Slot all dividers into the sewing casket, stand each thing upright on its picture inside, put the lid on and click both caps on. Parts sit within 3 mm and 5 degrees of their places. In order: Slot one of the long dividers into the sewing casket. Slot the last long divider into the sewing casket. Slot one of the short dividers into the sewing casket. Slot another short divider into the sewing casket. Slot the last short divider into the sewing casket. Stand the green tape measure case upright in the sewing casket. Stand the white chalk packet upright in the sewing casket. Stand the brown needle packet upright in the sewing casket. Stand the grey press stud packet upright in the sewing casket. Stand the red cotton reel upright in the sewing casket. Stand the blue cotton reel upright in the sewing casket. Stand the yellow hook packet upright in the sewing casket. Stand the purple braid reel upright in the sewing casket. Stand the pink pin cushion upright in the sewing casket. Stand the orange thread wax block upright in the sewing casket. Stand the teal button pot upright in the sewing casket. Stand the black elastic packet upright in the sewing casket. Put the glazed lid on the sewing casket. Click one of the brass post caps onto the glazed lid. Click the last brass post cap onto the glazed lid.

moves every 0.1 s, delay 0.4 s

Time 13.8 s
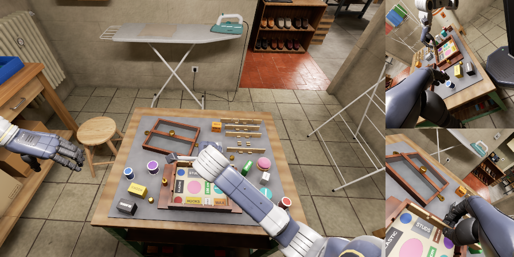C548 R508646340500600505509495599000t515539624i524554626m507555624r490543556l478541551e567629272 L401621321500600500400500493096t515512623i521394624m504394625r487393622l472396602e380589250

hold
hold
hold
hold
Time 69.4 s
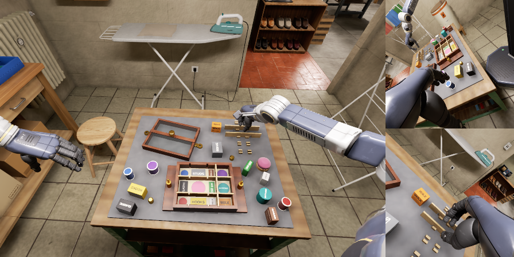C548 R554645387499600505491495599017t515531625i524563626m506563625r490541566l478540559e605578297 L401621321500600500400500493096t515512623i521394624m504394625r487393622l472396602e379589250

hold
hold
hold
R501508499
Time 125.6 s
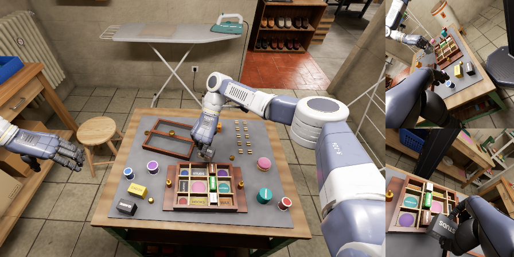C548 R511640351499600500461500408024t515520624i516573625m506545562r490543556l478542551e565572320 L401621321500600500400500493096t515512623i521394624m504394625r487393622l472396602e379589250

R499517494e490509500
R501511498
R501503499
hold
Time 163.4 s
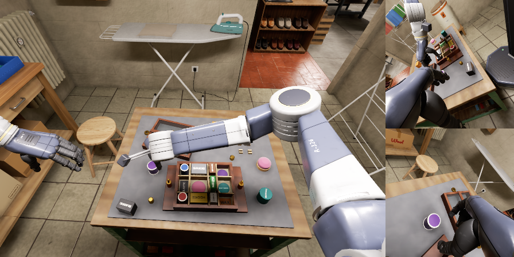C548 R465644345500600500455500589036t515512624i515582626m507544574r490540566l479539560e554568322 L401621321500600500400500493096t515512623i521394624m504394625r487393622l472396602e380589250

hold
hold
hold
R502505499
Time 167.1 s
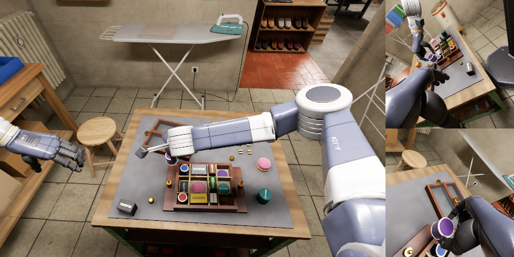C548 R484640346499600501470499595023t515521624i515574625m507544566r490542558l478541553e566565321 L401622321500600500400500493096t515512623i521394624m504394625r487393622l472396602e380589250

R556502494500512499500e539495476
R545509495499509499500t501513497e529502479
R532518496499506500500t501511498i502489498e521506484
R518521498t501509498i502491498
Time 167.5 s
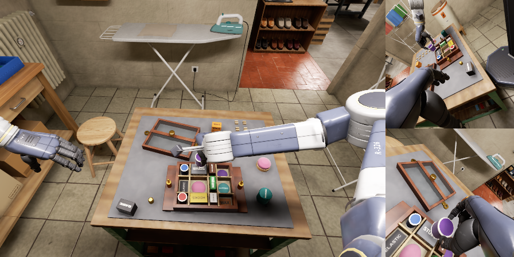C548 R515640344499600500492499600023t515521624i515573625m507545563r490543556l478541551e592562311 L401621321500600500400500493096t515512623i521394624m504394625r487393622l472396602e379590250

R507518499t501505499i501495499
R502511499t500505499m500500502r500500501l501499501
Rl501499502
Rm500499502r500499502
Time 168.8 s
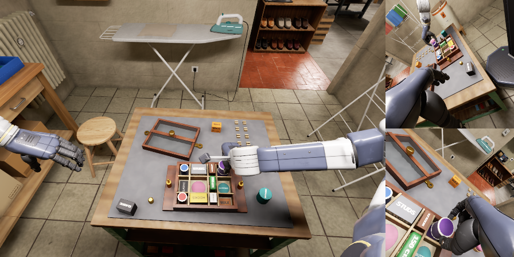C548 R530651343500600500501500600023t515521624i515574625m507544565r490542558l478541553e601569304 L401622321500600500400500493096t515512623i521394624m504394625r487393622l472396602e379590250

R500505499
R501505499e497501502
R501505499
R501505499
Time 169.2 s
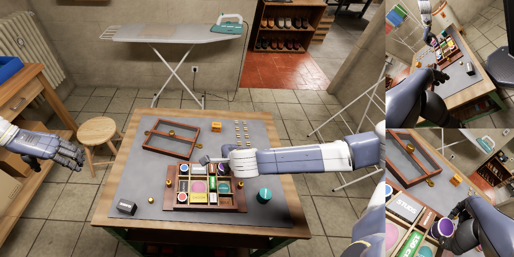C548 R530653343500600500501500600023t515521624i515574625m507544565r490542558l478541553e601570304 L401621321500600500400500493096t515512623i521394624m504394625r487393622l472396602e379590250

R501505499
R501505499
R500505499t501506499m500500501
R500504499
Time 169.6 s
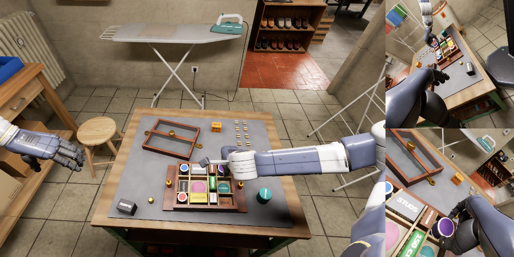C548 R530656343500600501501499600023t515521624i515574625m507544565r490542558l478541553e600571304 L401622321500600500400500493096t515512623i521394624m504394625r487393622l472396602e379590250

hold
Rt501507499i500494499
Rt501508499i500493499
Rt501509499i500492499m500501499r500501499
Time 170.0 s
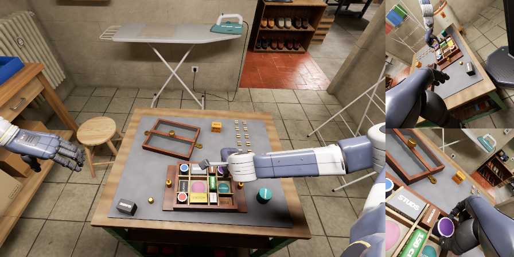C548 R530658343500600501501499600023t515521624i515574625m507544565r490542558l478541553e600573304 L401622321500600500400500493096t515512623i521394624m504394625r487393622l472396602e379590250

Rt501505499i501495499m500500499r500500499
R501500499t500501500i501499500m500499500r500499500
Rt500498500i501501500m500499501r500499500
R501499499t500497500i500503500
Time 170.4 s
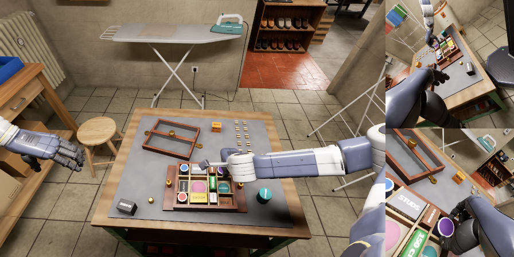C548 R530658343500600501501499600023t516521624i515574625m507544566r490542558l478541553e600573304 L401622321500600500400500493096t515512623i521394624m504394625r487393622l472396602e379590250

Rt500497500i500504500
hold
Rt500498500i500501500m500500503r500500503l500500502
R501496499m500500505r500499504
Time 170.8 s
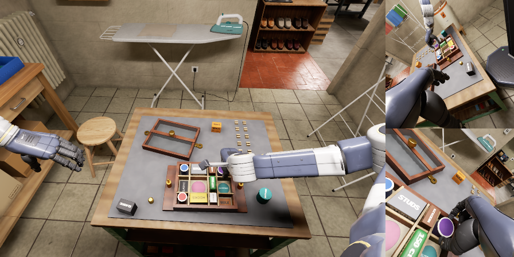C548 R530658343500600501501499600025t516519625i515575625m507543566r490541558l478541553e600573304 L401622321500600500400500493096t515512623i521394624m504394625r487393622l472396602e379590250

R501488499t499499500m500500506l501498503
R503478500500501500500m500500505l501498503e502484501
R508471501500502500500r500500502l500500503e507476498
R518472504500504500500r500500502l500500503e511476492
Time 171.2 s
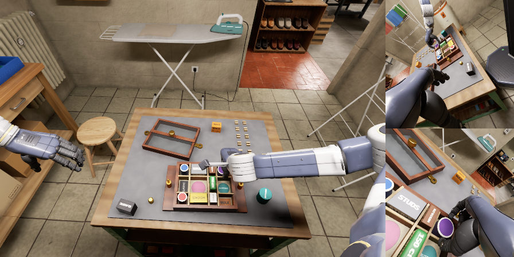C548 R530658343500600500501500600029t516516624i515578625m507543568r490541560l478541554e600573304 L401622321500600500400500493096t515512623i521394624m504394625r487393622l472396602e379590250

R535481508500507500500r500500502e519480482
R548491511500508500500t500493500i500507500r500500502e524484475
R554497512499509500500r500500502e522486473
R555499512499509500500l500500501e520487473
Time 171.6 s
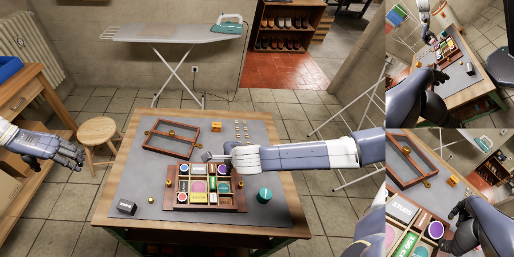C548 R532648343500600501504499600030t515516624i515578625m507543574r490540563l478540557e602567303 L401621321500600500400500493096t515512623i521394624m504394625r487393622l472396602e379590250

R552500512500508500500e516489476
R545503510500507500500e510496482
R535511507500506500500e507504488
R524517505501505499500e503510496
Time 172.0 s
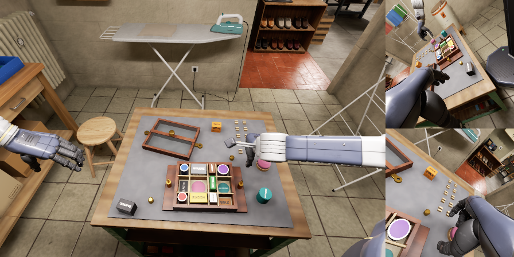C548 R556644349500600500518500598039t515510625i515584625m507543574r490540566l478539559e614557290 L401621321500600500400500493096t515512623i521394624m504394625r487393622l472396602e379589250

R512518503e501513501
R504516500500500500500
R501507499
hold
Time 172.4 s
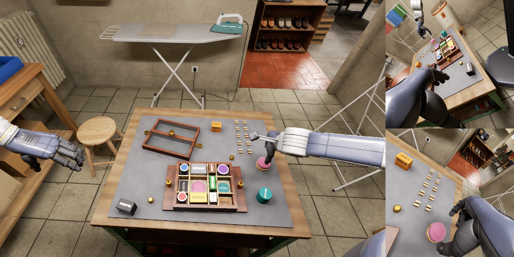C548 R571648353500600499527500596040t515509625i515585625m507543574r490540566l478539560e617557284 L401621321500600500400500493096t515512623i521394624m504394625r487393622l472396602e379590250

hold
hold
R500500499
hold
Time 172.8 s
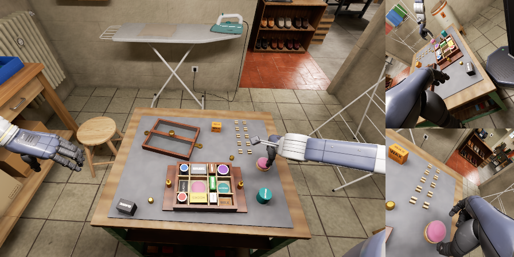C548 R573653354500600500527500596040t515509625i515585625m507543574r490540566l478539560e618561284 L401621321500600500400500493096t515512623i521394624m504394625r487393622l472396602e379589250

R499500499
R499500499
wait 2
R501506499
R501513499
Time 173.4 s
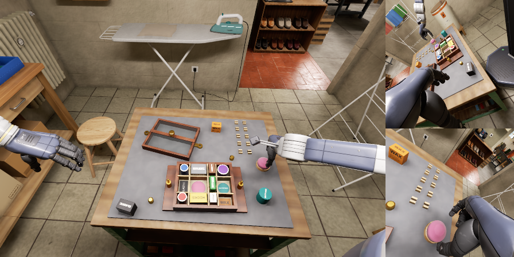C548 R573653354500600500527500596040t515509625i515585625m507543574r490540566l478539560e617561284 L401621321500600500400500493096t515512623i521394624m504394625r487393622l472396602e379590250

R500517499
R501517499
R500514499
R500510499
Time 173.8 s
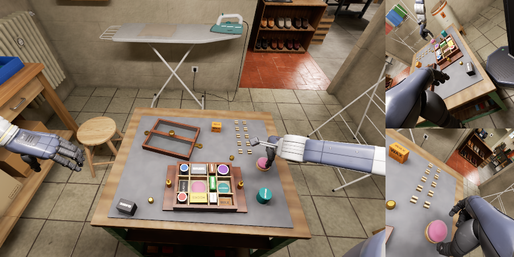C548 R573655354500600500528500596040t515509625i515585625m507543574r490540566l478539560e617562284 L401621321500600500400500493096t515512623i521394624m504394625r487393622l472396602e379590250

R500505499
Re498500503
hold
Rt500505500i500495500
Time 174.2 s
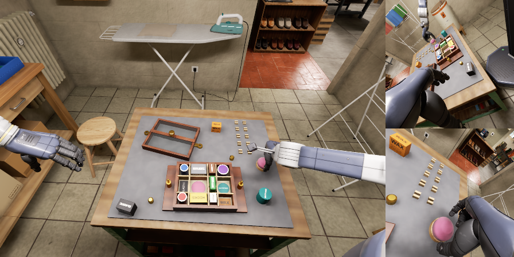C548 R573662354500600500527500596040t515509625i515585625m507543574r490540566l478539560e617569284 L401621321500600500400500493096t515512623i521394624m504394625r487393622l472396602e379590250

Rt500512500i500488500
Rt500505500i500495500l501500499
Ri500498500l501500500
Rt500501500i500497500
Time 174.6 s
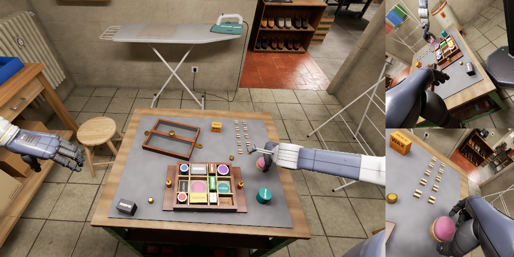C548 R573663354500600500527500596040t515509624i515584625m507543574r490540566l478539560e616569285 L401622321500600500400500493096t515512623i521394624m504394625r487393622l472396602e379590250

Rt501507499i501491499m500500498r500500498l500500499
Rt501512498i501487498m500500497r500500497l500500497
Rt501512498m500500497
Rt501514498i501487498m500500497r500500497l501500497
Rm500500497r500500497
Rm500500497l501501498
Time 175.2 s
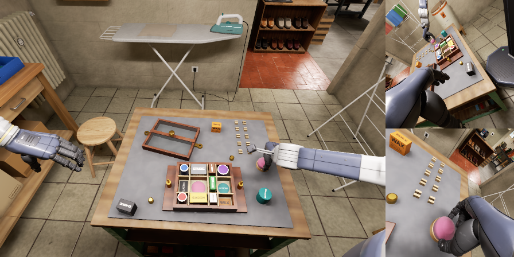C548 R573663354500600500527500596029t515516624i515576625m507543573r490540565l479539559e616569285 L401622321500600500400500493096t515512623i521394624m504394625r487393622l472396602e379590250

Ri501487498m500500497r500500497l500500498
hold
R500498499m500500497r500501497l500500498
R500490499
R501480499
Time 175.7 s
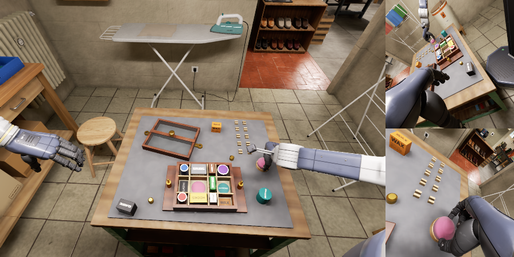C548 R573663354500600500527500596028t515516624i515576625m507543568r490540561l479540555e616569285 L401622321500600500400500493096t515512623i521394624m504394625r487393622l472396602e379590250

R500470499m500501498r500501498l500501499e503475499
R496462498500498500500e502468499 Le500500502
R481462492500490500500e500469499
R465468486500481500500t500513498m500501499r499501499l500501499e497472502
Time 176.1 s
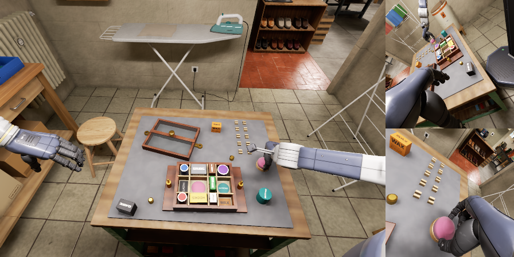C548 R573661354500600500527500596028t515516624i515576625m507544565r490541558l479540553e617568284 L401622321500600500400500493096t515512623i521394624m504394625r487393622l472396602e379590250

R453482482500477500500e494482509
R445494479500475501500e491495515
R442500478500474501500e488501520
R442500478500475500500e485503524
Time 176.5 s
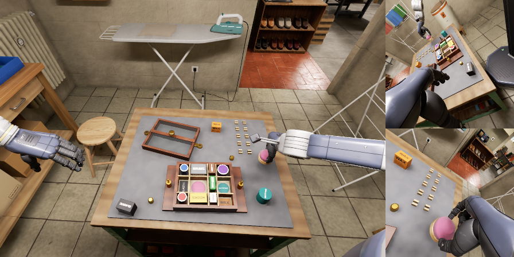C548 R569646353500600500521500598029t515516624i515575625m507545563r490542556l478541552e618556283 L401621321500600500400500493096t515512623i521394624m504394625r487393622l472396602e379590250

R442499478500475500500e481502527
R442499478500474501500e475502529
R444500478500475501500e474500529
R448501479500477500500e470501529
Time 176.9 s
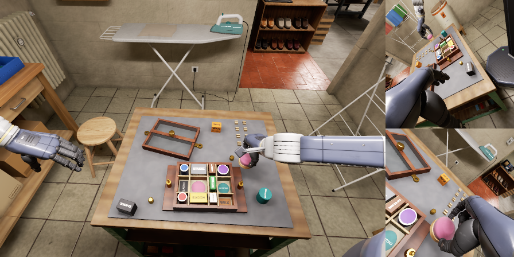C548 R546642344500600500483500599029t515516624i515575625m507545562r490542556l478542551e614552289 L401622321500600500400500493096t515512623i521394624m504394625r487393622l472396602e379590250

R458508483500482500500e473510524
R469516488500488501500e478517518
R483520493500494501500
R494519496
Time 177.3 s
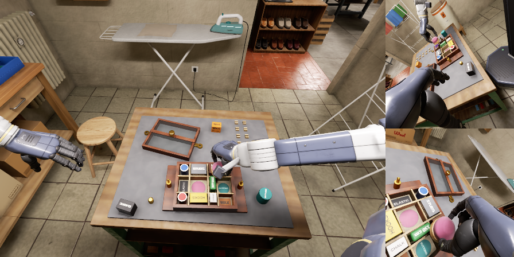C548 R520642334500600500447500585029t514516624i515575625m507545562r490542556l478542551e603553302 L401621321500600500400500493096t515512623i521394624m504394625r487393622l472396602e379590250

R500511498
hold
hold
hold
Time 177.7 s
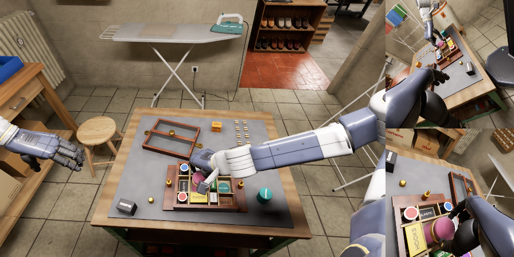C548 R506647329500600500431500572029t514516624i515575625m507545562r490542556l478542551e594558310 L401621321500600500400500493096t515512623i521394624m504394625r487393622l472396602e380589250

R500500499
R500502499
R501504500500499500500
R501505500
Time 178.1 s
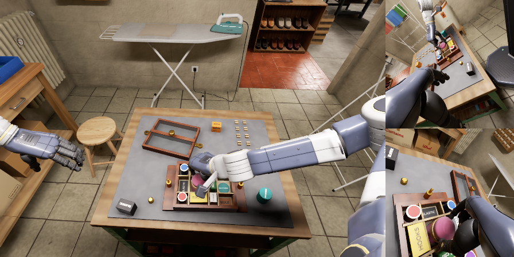C548 R505650329500600500431500572029t514516624i515575625m507545562r490542556l478542551e594562310 L401621321500600500400500493096t515512623i521394624m504394625r487393622l472396602e379589250

R500505499
R500505499
R501505499
R501505499
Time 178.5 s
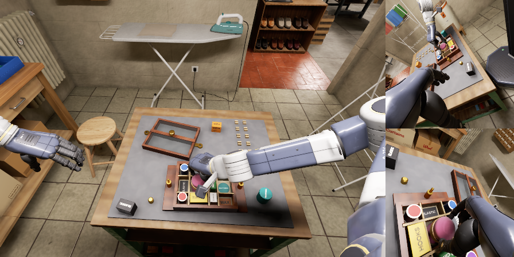C548 R505652329500600500430500572029t514516624i515575625m507545562r490542556l478542551e594563310 L401621321500600500400500493096t515512623i521394624m504394625r487393622l472396602e379589250

R501504499
R501504499
R501505499
R501505499
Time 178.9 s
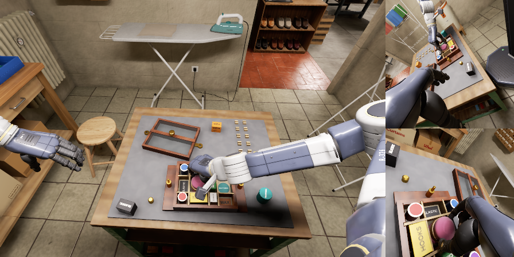C548 R505654329500600500430500572029t514516624i515575625m507545562r490542556l478542551e594565310 L401621321500600500400500493096t515512623i521394624m504394625r487393622l472396602e379589250

R501505499
R501505499
R501505499
R501505499
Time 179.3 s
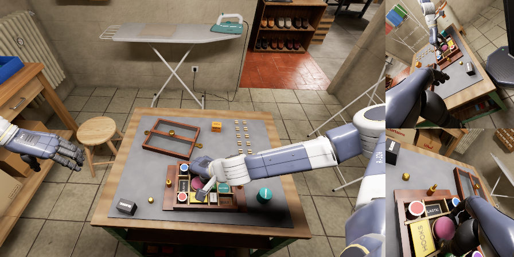C548 R505657329500600500430500572029t514516624i515575625m507545562r490542556l478542551e594568310 L401621321500600500400500493096t515512623i521394624m504394625r487393622l472396602e379589250

R500503499
R500501499
hold
hold
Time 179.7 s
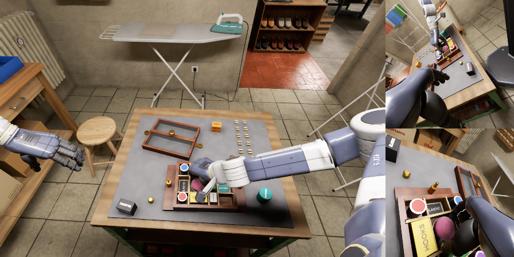C548 R505659329500600500430500572029t514516624i515575625m507545562r490542556l478542551e594570309 L401621321500600500400500493096t515512623i521394624m504394625r487393622l472396602e379589250

Rt500509499i501491499
R501500499t500503500i500497500
Rt500499500i500501500
Rt500498500i500502500
Rt500497500i500503500
Rt500498500
R501498499
R501490499t500498500i500502500e497488503
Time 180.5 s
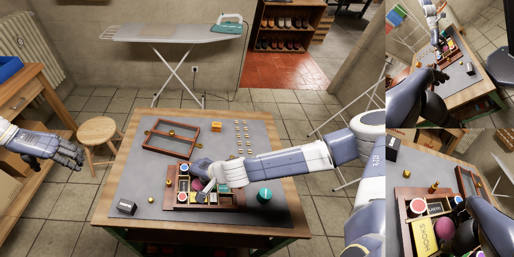C548 R505660329500600500430500572032t514514624i514577625m507545562r490542556l478542551e594571309 L401621321500600500400500493096t515512623i521394624m504394625r487393622l472396602e379589250

R501479501t500498500
R502469505500503500500t501500500m500499504r500500503l501498502
R505465513500507500500m500498507r500499503l501498503
R511474531500512500500i500501500m500499508r500498507l501498506e498472501
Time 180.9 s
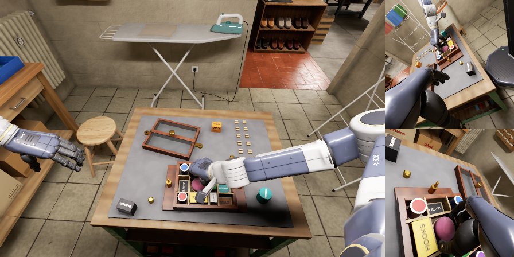C548 R505659329500600500430500572034t514513624i514579625m507545562r490542556l478542551e594571309 L401621321500600500400500493096t515512623i521394624m504394625r487393622l472396602e379589250

R516488547500517500500t500504500i500497500m500500508r500498508l500499507e494482503
R518496556500519501500i501496500r500499506e493492504
R519498559500520500500i501497500r500500503
R520499558500520500500t500504500i500497500
